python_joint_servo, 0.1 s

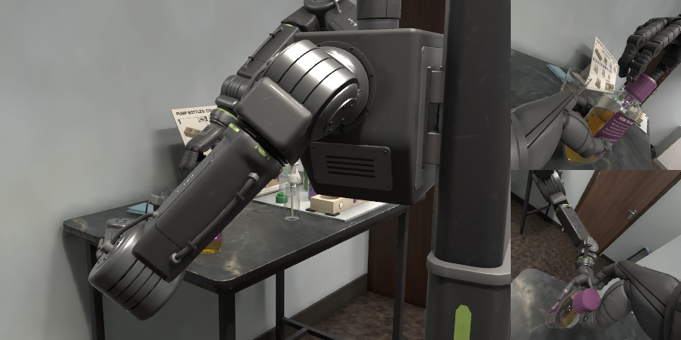R joints 130 36 -144 126 88 -13 21, 426 -72 157, -1 3 -100, 46 89 3, 47, tips 12 9 104, 20 69 105, 5 69 105, -8 33 55, -18 33 50. L joints 36 28 -61 85 127 -43 -9, 428 -63 61, -60 -77 -22, -78 62 -3, 37, tips 12 -13 105, 16 -63 105, 3 -63 106, -11 -62 102, -23 -60 92. Torso joints 651. Base. Camera -190 805 397, 48 -85 -20, -87 -49 -1
right.servo_j([2.267, 0.628, -2.514, 2.195, 1.543, -0.228, 0.368])
right.gripper.move(0.047)
right.move_thumb(0.012, 0.009, 0.104)
right.move_index(0.020, 0.069, 0.105)
right.move_middle(0.005, 0.069, 0.105)
right.move_ring(-0.008, 0.033, 0.055)
right.move_little(-0.018, 0.033, 0.050)
left.servo_j([0.621, 0.481, -1.056, 1.479, 2.223, -0.757, -0.157])
left.gripper.move(0.037)
left.move_thumb(0.012, -0.013, 0.105)
left.move_index(0.016, -0.063, 0.105)
left.move_middle(0.003, -0.063, 0.106)
left.move_ring(-0.011, -0.062, 0.102)
left.move_little(-0.023, -0.060, 0.092)
torso.move(0.651)
base.move(0.000, 0.000, 0.000)

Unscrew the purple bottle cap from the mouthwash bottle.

right.servo_j([2.076, 0.743, -2.238, 2.319, 0.950, -0.705, 1.251])
right.move_thumb(0.012, 0.010, 0.104)
right.move_index(0.020, 0.070, 0.105)
right.move_ring(-0.008, 0.034, 0.054)
right.move_little(-0.018, 0.033, 0.049)
left.servo_j([0.624, 0.483, -1.059, 1.481, 2.221, -0.754, -0.150])
left.gripper.move(0.023)
left.move_thumb(0.013, -0.041, 0.097)
left.move_index(0.018, -0.053, 0.103)
left.move_middle(0.004, -0.052, 0.102)
left.move_ring(-0.011, -0.060, 0.102)
left.move_little(-0.023, -0.058, 0.092)
